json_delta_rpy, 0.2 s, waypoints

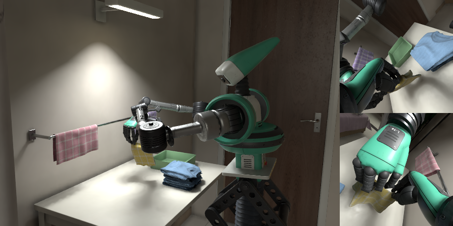R 558 32 1028, 1 4 -100, 9 99 4, 0, tips 15 38 125, 21 51 126, 3 48 126, -12 46 122, -28 49 109. L 475 36 1027, 22 -5 -97, 9 100 -3, 0, tips 17 -46 121, 20 -59 126, 4 -56 125, -13 -50 122, -27 -52 109. Base. Camera -242 1321 1414, 42 -90 -15, -91 -42 1

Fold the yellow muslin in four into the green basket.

{"right": {"position": {"x": -0.5, "y": 7.5, "z": 0.2}, "rotation": {"roll": -0.8, "pitch": 0.0, "yaw": 0.0}, "thumb": {"thumb_x": 6.0, "thumb_y": 38.8, "thumb_z": -21.4}, "index": {"index_x": -2.6, "index_y": -24.1, "index_z": -12.3}, "middle": {"middle_x": 2.7, "middle_y": -12.0, "middle_z": -7.1}, "ring": {"ring_x": 0.0, "ring_y": 1.0, "ring_z": -0.3}, "little": {"little_x": 0.1, "little_y": 0.0, "little_z": 0.0}}, "left": {"position": {"x": -0.7, "y": 7.7, "z": 0.0}, "rotation": {"roll": 0.3, "pitch": -0.3, "yaw": 0.0}, "thumb": {"thumb_x": 2.7, "thumb_y": -27.2, "thumb_z": -16.1}, "index": {"index_x": -0.8, "index_y": 22.9, "index_z": -10.3}, "middle": {"middle_x": 0.6, "middle_y": 10.7, "middle_z": -5.2}, "ring": {"ring_x": 0.0, "ring_y": -0.7, "ring_z": 0.0}, "little": {"little_x": -0.1, "little_y": -0.4, "little_z": 0.0}}}
